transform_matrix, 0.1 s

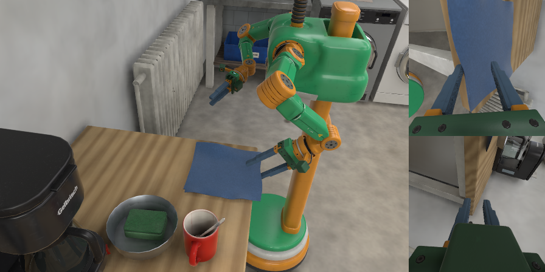R 312 72 907, 50 83 -26, -1 30 95, 22. L 126 386 871, 77 1 -64, 64 1 77, 50. Camera 145 1094 1516, 15 -78 -60, -98 -20 1
right matrix: -0.864 -0.007 0.504 0.312 0.479 0.300 0.825 0.072 -0.157 0.954 -0.256 0.907; gripper: 0.022
left matrix: -0.008 0.644 0.765 0.126 1.000 0.006 0.006 0.386 -0.001 0.765 -0.644 0.871; gripper: 0.050

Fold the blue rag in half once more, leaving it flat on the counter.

right matrix: -0.864 -0.007 0.504 0.312 0.480 0.298 0.825 0.072 -0.156 0.954 -0.254 0.907
left matrix: -0.008 0.644 0.765 0.125 1.000 0.006 0.006 0.386 -0.001 0.765 -0.644 0.870; gripper: 0.010
